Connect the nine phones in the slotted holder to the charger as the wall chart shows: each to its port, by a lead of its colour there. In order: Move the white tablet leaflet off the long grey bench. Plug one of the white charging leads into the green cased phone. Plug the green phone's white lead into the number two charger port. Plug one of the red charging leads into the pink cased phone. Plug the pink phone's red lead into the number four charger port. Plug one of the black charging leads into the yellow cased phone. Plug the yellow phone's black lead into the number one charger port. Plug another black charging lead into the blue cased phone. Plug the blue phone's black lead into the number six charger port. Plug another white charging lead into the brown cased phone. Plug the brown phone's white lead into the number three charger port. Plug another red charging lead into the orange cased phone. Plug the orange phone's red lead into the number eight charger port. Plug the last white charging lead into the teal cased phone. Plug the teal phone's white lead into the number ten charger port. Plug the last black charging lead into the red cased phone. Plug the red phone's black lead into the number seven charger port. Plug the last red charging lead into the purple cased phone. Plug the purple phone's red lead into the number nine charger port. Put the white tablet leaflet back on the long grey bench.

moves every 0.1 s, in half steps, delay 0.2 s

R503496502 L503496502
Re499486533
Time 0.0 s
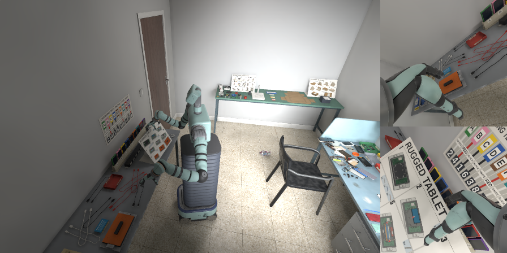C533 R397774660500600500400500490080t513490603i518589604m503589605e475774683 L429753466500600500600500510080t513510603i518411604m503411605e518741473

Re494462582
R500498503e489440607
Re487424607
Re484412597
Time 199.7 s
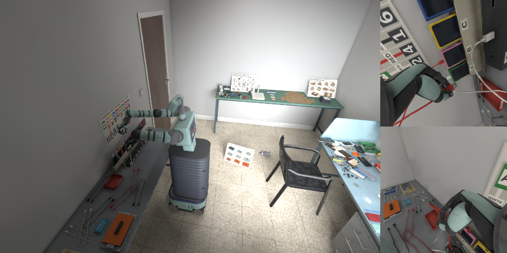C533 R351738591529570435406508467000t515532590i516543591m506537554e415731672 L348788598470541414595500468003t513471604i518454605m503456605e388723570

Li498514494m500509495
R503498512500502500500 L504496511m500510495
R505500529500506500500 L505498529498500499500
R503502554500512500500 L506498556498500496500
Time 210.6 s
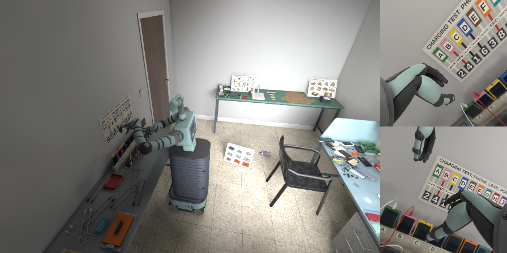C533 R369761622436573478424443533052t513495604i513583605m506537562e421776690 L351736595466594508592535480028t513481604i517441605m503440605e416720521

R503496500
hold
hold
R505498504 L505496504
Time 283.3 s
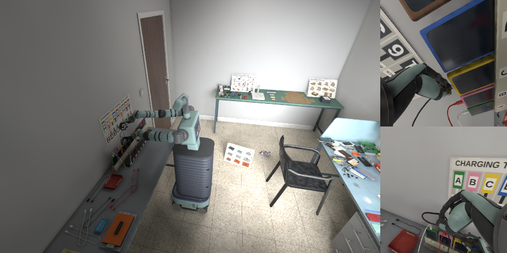C533 R344736603479571433403491521000t515532591i516543592m506537554e424736678 L327793627465531411593524472000t511467604i518455606m504453605e401751604

hold
hold
L501508498
L501510498
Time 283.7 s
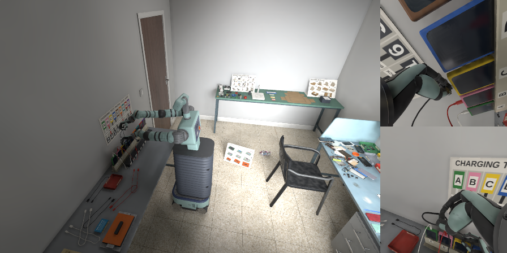C533 R344736603479571433403491521000t515532591i516543592m506537554e424736678 L327793627465530411593524472000t512467604i518455606m505453604e401752603

L502514497
L502512497t509469483
L504510498
hold
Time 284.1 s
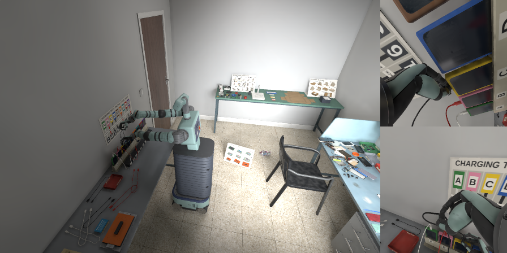C533 R344736603479571433403491521000t515532591i516543592m506537554e424736678 L326794627465530411593525472000t511467604i518455606m505452605e402753604

hold
L504504498t506482493i499515494m499507497
L504498501t501498500i500501500m500501500
L504498501t500501500i500499500m500499500
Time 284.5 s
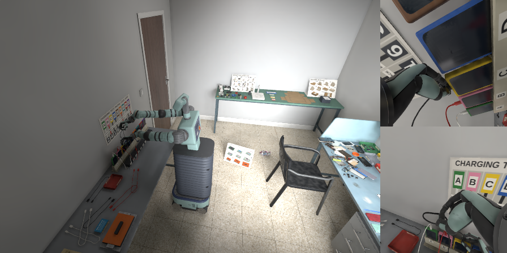C533 R344736603479571433403491521000t515532591i516543592m506537554e424736678 L327794627465530411593525472001t511467604i518455606m504452605e402753604

L504496501t500501499i499499499m501499499
L509486515t501501499i500496500m501498499
L515476530t501502500i500497500m500497500
L523464529501498493500t501507500i500492498m500492501
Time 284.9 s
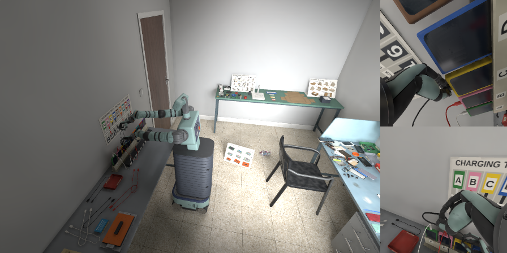C533 R344736603479571433403491521000t515532591i516543592m506537554e424736678 L327794628466531411593524472005t511470604i517454607m505450604e402752604

L535454517501496483500t501511500i500485499m499489500
L552434498504492470500i500485499m499492500e485444470
L567418479507490459500t501506500i500492499m499497500
L570422454511492470500i500499500
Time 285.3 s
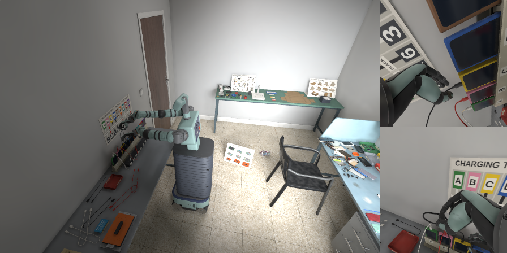C533 R344736603479571433403491521000t515532591i516543592m506537554e424736678 L334784632472536411596512475025t512479604i517442606m504440605e400744602

L565436434513496487500
L549456439511496496500
L532470456507496498500
L518484481
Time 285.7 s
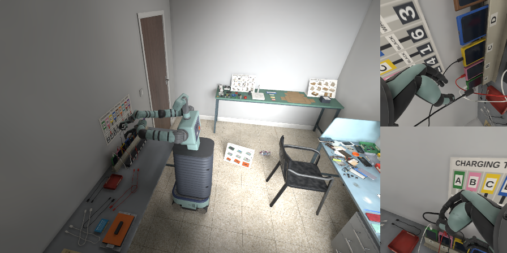C533 R344736602479571433403491521000t515532591i516543592m506537554e424736678 L347771620479547414597501477028t512481604i517440606m504440605e397732583

hold
hold
hold
L498510496500494500500
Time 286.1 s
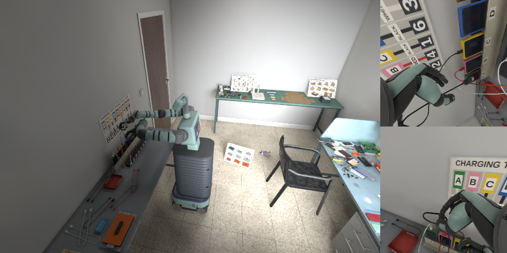C533 R344736603479571433403491521000t515532591i516543592m506537554e424736678 L349770618481548415598500478028t512481604i517441606m504440605e398729580

L495526491500490500500
L490538490500486500500
L489546488500484500500
L488544486500488500500
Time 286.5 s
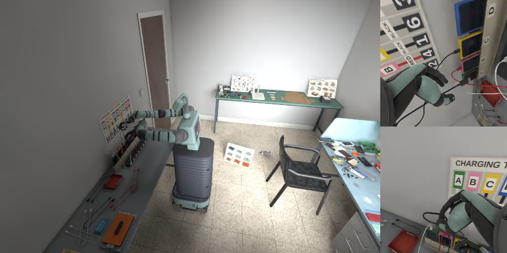C533 R344736602479571433403491521000t515532591i516543592m506537554e424736678 L348775616487548413599500485028t512481604i517441606m504440605e397733582

L489534481500492500500
L492524481
L497518482
L499508489
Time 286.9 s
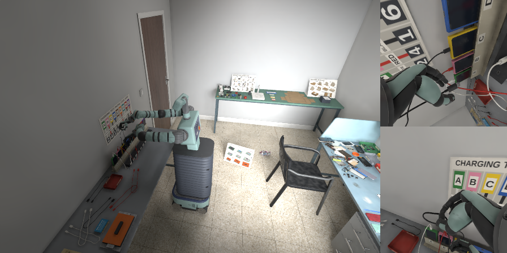C533 R344736603479571433403491521000t515532591i516543592m506537554e424736678 L344784612494548413600499492028t512481604i517441606m504440605e397738582

hold
hold
hold
hold
hold
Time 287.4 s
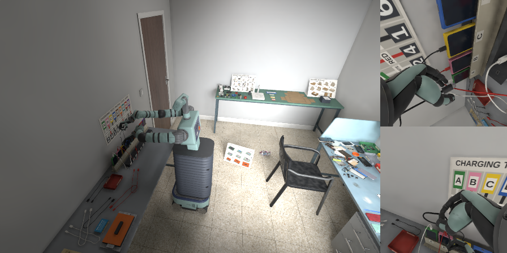C533 R344736603479571433403491521000t515532591i516543592m506537554e424736678 L344785610493548413600500492028t512481604i517441606m504440605e397739581

L503496502
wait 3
Lt500499500i500502499m500502500
L505494504t501495500i500505499m500501500
Lt500498500i500503500m500501500
L504496501t500496500i500504500m500504500
Lt500497500i500504500
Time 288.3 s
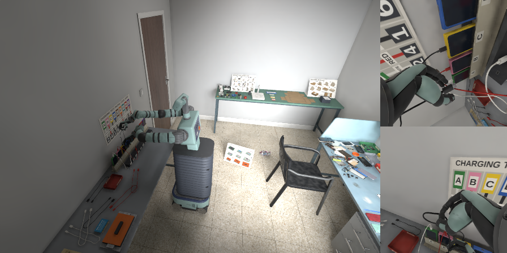C533 R344736603479571433403491521000t515532591i516543592m506537554e424736678 L344785611493548413600500492024t513479604i517444605m504441605e397739582

Lt500497500i500505500m500505500
Lt500497500i500504500m500505500
Lt500497500i500504500m500505500
Lt500497500i500505500m500505500
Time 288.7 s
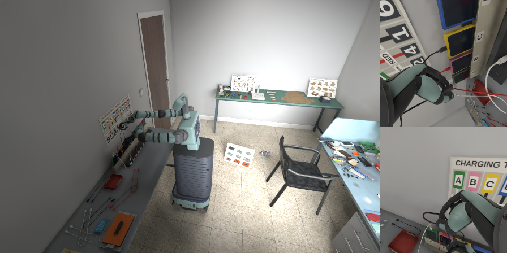C533 R344736603479571433403491521000t515532591i516543592m506537554e424736678 L344785610493548413600500492016t513476604i517448605m504446605e397739581

Lt500497500m500505500
Lt500497500i500505500m500505500
Lt500496500i500505500m500505500
Lt500501500i500501500m500505500
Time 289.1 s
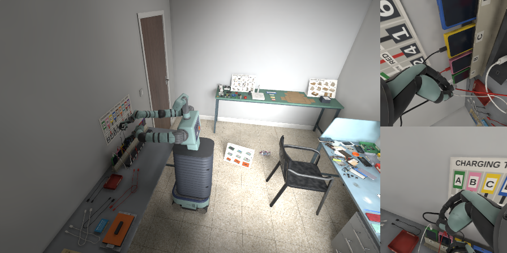C533 R344736603479571433403491521000t515532591i516543592m506537554e424736678 L344785610493548413600500492007t513472604i517453605m504452605e397739581

Lt500495498i500504498m500501499
Lt501485495i499510496m500503498
Lt502476490i499514493m500505496
Lt503476490i499515493m500507496
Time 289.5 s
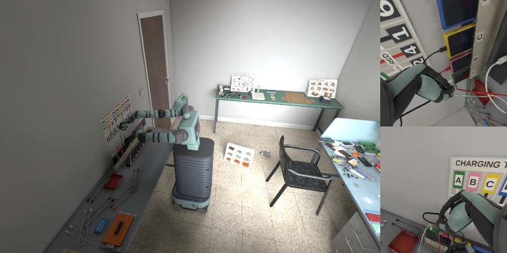C533 R344736603479571433403491521000t515532591i516543592m506537554e424736678 L344785610493548413600500492005t513472604i517455605m504455605e397739581

Li499516492m500508496
hold
hold
R505500504 L503498502i497515493
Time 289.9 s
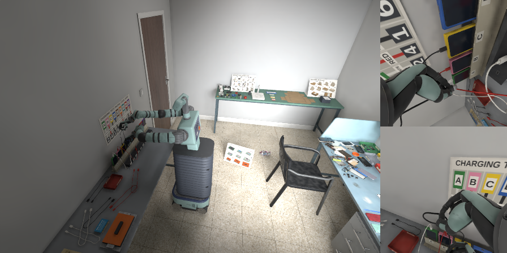C533 R344736603479571433403491521000t515532591i516543592m506537554e424736678 L344785610493548413600500492002t513470604i519456605m503455605e397739581

R506514515 L503508500502502501500
R507532526 L502522497
R508554542 L502540494499504502500
R509572553 L502554491500506503500
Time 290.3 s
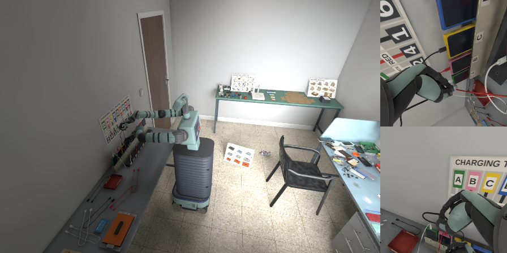C533 R344739604479571433403491522000t515532591i516543592m506537554e423740681 L344787610492549413600500491002t513471604i518456605m503455605e397741581

R510578546e500564554 L500558487500506503500
R507576526 L501558480499506502500
R504566495 L499556469
R501556473 L500554462
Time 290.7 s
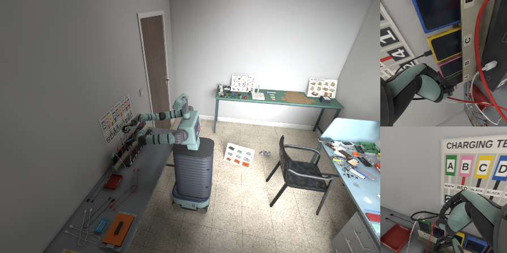C533 R346755614478571433403491522000t515532591i516543592m506537554e423754692 L343800608488548413599501487002t513470604i518456605m503455605e397749579

R501556470 L501554467502500501500
R502554478 L500554477t503476490i498517492
R503548490 L503548490e505524509
R504538498 L505536497
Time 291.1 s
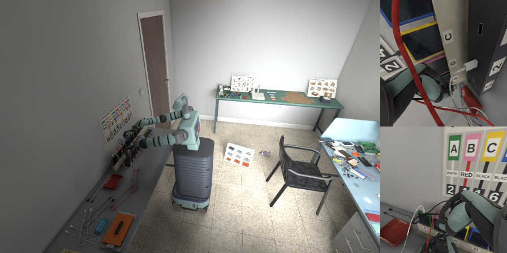C533 R345769609479571433403491521000t515532591i516543592m506537554e425760688 L342813600487549414599502487002t513470604i518456605m503455605e399756576

R504520501 L504518501
R504504501 L503504500
hold
hold
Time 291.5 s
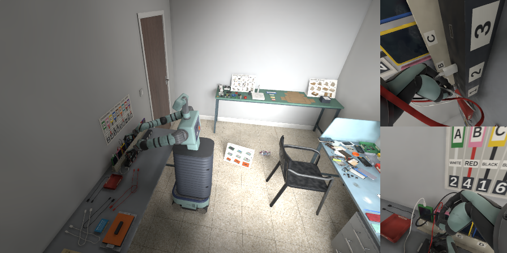C533 R345776608479571433403491521000t515532591i516543592m506537554e426763687 L342820599487549414599502487002t513471604i519456605m503455605e399758577

hold
hold
hold
L501496498501500506500
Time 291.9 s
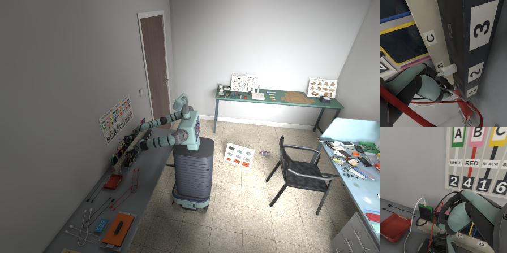C533 R345776607479571433403491521000t515532591i516543592m506537554e426763687 L342820599487549414599502486002t513471604i519456605m503455605e399758577

L500498497501500508500t504470485i497521489m501511494
L501502498t504468484
L502504501500500503500i497522488m501512494
L504506501502500504500t505468483i498523488
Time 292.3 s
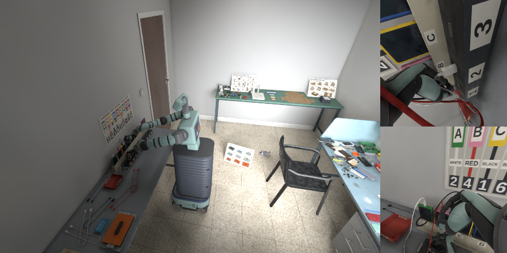C533 R345776607479571433403491521000t515532591i516543592m506537554e426763687 L342820599486549414599506486002t513470604i518456606m503455605e399759577

L504506501502500507500
hold
hold
L503504500
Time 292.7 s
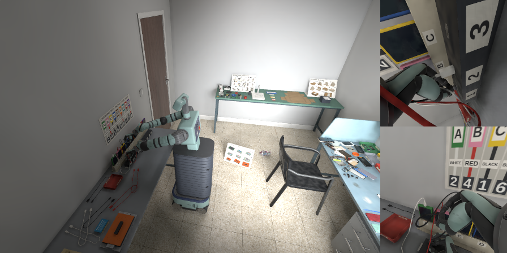C533 R346776608479571433403491521000t515532591i516543592m506537554e426763687 L342821599484549414599509487002t511470604i517456606m501456605e400760577

Lt506467483i498524487
hold
L504500501
L504494501
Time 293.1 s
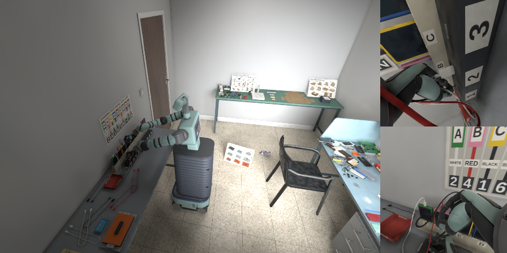C533 R345776608479571433403491521000t515532591i516543592m506537554e426763687 L342821599484549414599510487002t511470604i517456606m501455605e400760577

L503490500
L503488500
L503488502
hold
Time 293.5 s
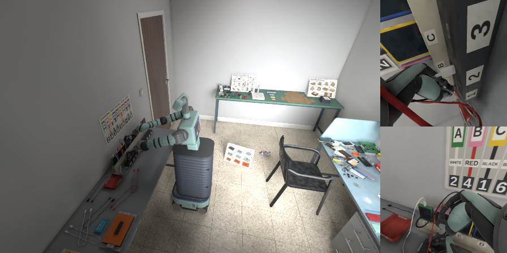C533 R345776607479571433403491521000t515532591i516543592m506537554e426763687 L342821599484549415599509487001t512470604i518456606m501456605e399759576

hold
L503496500
hold
L506496502499506494500
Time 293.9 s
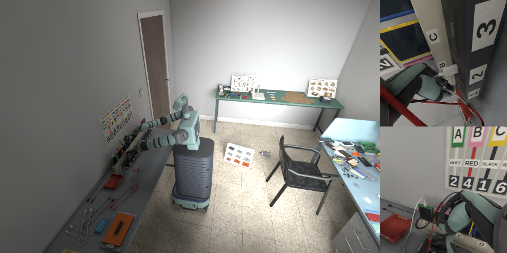C533 R345776608479571433403491521000t515532591i516543592m506537554e426763687 L342820599484549415599509487001t512470604i518456606m501456605e399759576

L508498506498516486500
L508498506500518484500
hold
hold
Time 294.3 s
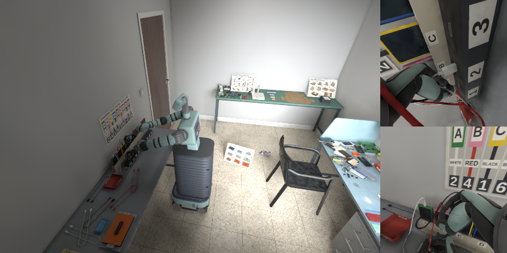C533 R345776607479571433403491521000t515532591i516543592m506537554e426763687 L342820599481550416598502479001t512470604i518456606m501456605e399757573

hold
hold
hold
L503498500
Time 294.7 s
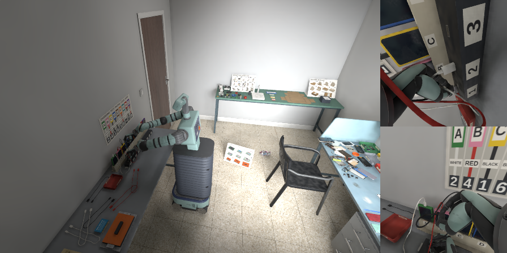C533 R345776608479571433403491521000t515532591i516543592m506537554e426763687 L342820599480551416597500477001t512470604i518456606m501456605e399756573

L501500498
L500502500
L502504501
L503506500500500503500
L506506499502500507500
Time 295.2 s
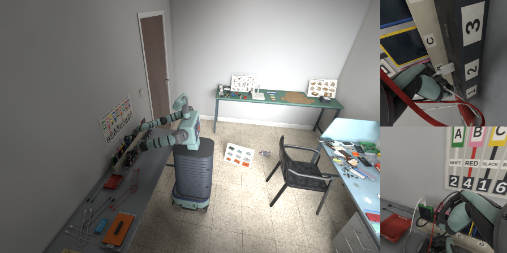C533 R345776607479571433403491521000t515532591i516543592m506537554e426763687 L342821599480551416597501477001t512470604i518456606m501456605e399757574

hold
L503502500
hold
hold
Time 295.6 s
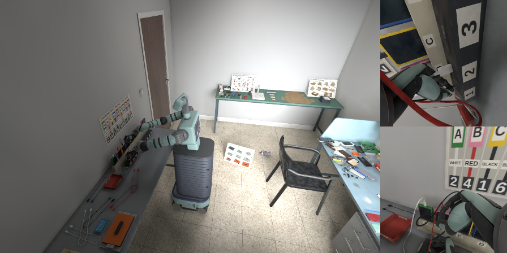C533 R345776608479571433403491521000t515532591i516543592m506537554e426763687 L342822599478551417597504477001t512470604i518456606m501456605e399758573

L504506498
L504510498
L504510498
L504512498
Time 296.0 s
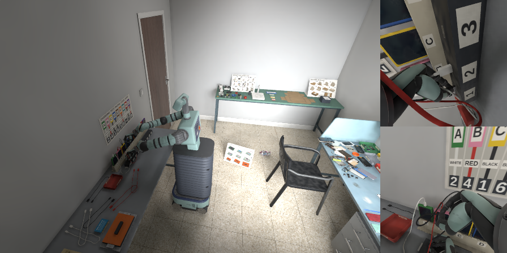C533 R345776608479571433403491521000t515532591i516543592m506537554e426763687 L342822599478551417597504477001t511470604i518456606m501456605e400758574

L502514497
L502514497
hold
hold
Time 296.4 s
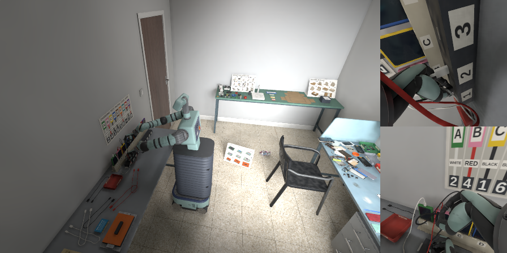C533 R345776608479571433403491521000t515532591i516543592m506537554e426763687 L342824599478550416597504477001t511470604i517457606m501456605e400759574

hold
L506504499t506468484m504512494
L504498501t505477490i499515493m503507496
L504498501t503496498i500498499m502496499
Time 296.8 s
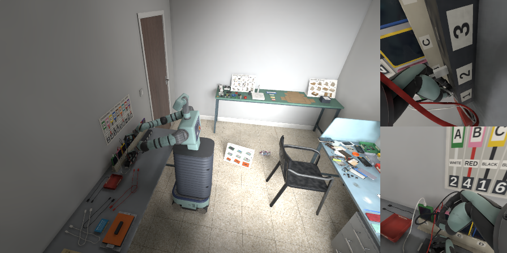C533 R346776608479571433403491521000t515532591i516543592m506537554e426763687 L342824599478550416597504477001t510470604i517456606m501455605e400759574

L505496504t502509500i501487500m502486500
L509490517t502511500i501483500m501486500e498494516
L515480530t502512500i501486499m501489500
L532470528504500498500t500506500i500494499m501496500
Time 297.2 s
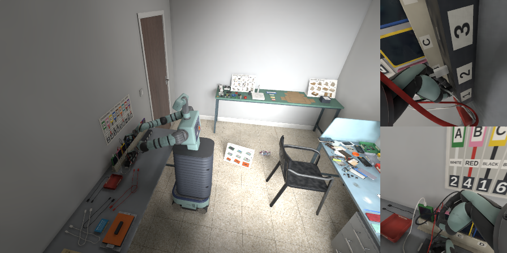C533 R345776607479571433403491521000t515532591i516543592m506537554e426763687 L343824600478551417597504477013t512474604i518449606m502447605e399759575

L552464515511500496500t500501500
L579460497518498494500i500501500
L600454480522498492500e505462433
L600442462526498490500
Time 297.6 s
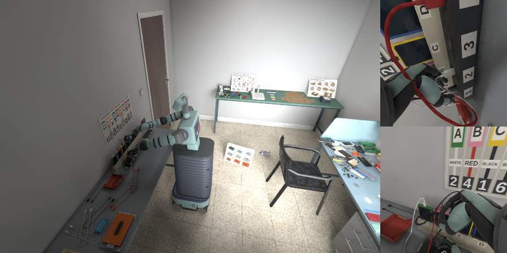C533 R345776608479571433403491521000t515532591i516543592m506537554e426763687 L351818604479556420597503477029t513482604i518439605m503440605e399754569

R504496501 L587432442530496488500
R504496501501502498500 L549424419532496489500
R504496498502502497500 L511420399530496491500
R504496498502502497500 L495418391530498491500
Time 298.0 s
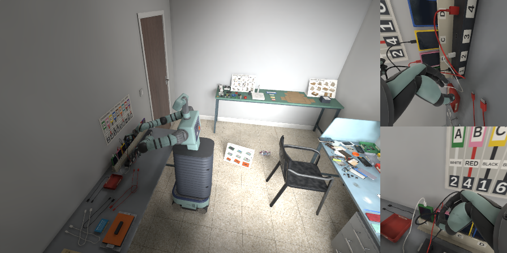C533 R345776607479571433403492522000t515532591i516543592m506537554e426763687 L370806594484574434597501477028t513481604i518441605m504440605e406741545

R506496499504502498500 L492414394531500494500
R507496498507504495500e496482489 L495396419536502500500
R509496495507508491500 L497380452541502507500
R511494493509508489500e495462478 L502374491541504512500
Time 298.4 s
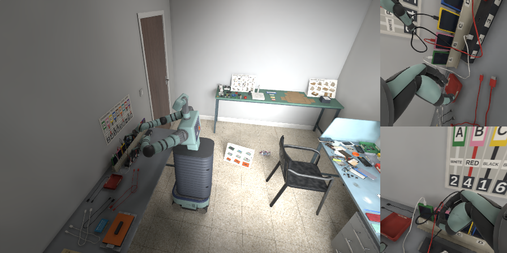C533 R346776606480573435403493523000t515532591i516543592m506537554e425760685 L369788572489588454598501478028t513481604i518441605m504440605e431726520

R512494492511508486500t500504498e494452475 L504372524542506518500
R512492492511510486500t500497505i498504506m500500502e498452468 L504376537541506520500
R510494490513510487500t499480513i496523514m499500505e503456464 L506384538536504519500
R509494492510508490500t500468513i496535513m499500507e503464467 L506404531530504516500
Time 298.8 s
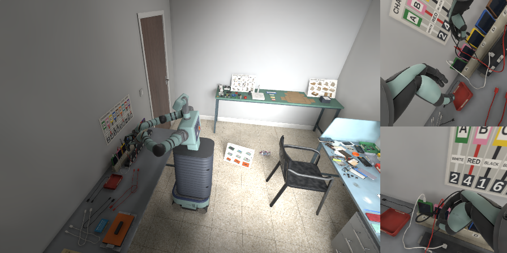C533 R348776604483580442404501529000t515532591i516543592m506537554e425752680 L369761573478596485596518477028t513481604i518441605m504440605e447717514

R508494496506506492500t500470508i498533506m500498504e503474474 L505428522524504511500
R503492500504504495500t499481502i500519500m500500503e502478481 L503454515515502507500
R499490504t498491500e502484488 L503478510508500503500
R497492508501500498500e502488491
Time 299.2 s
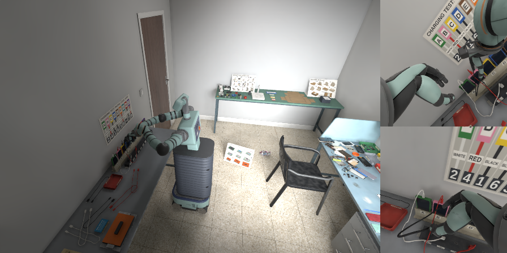C533 R349775603486584448406505535043t514502605i512579606m505536561e425745675 L370742579468594506592533480028t513481604i518440605m504440605e451715513

R497490508e502486494
R498492509e500488497 L503498502
R498490509e500488500
R498488509e500488500
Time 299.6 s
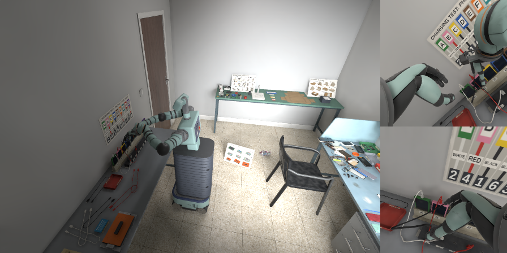C533 R347774604486585449407506535051t513496605i512583605m505537562e425743675 L369741579467594508592534480028t513481604i518441605m504440605e451715513

R498484512e499486502
R502470520e496478515
R509454525e494474526
R510446529e493474528
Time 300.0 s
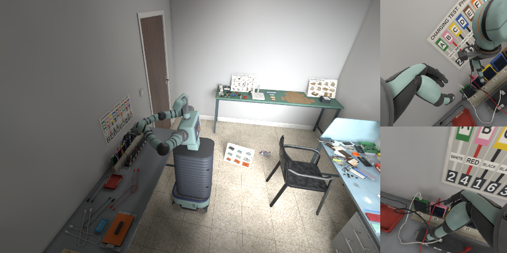C533 R346772606486585449407506535051t513496605i512583605m505537562e424739677 L369741579467594508592534480028t513481604i518441605m504440605e451715513

R510440529
R509432530
R509428530
R509436525
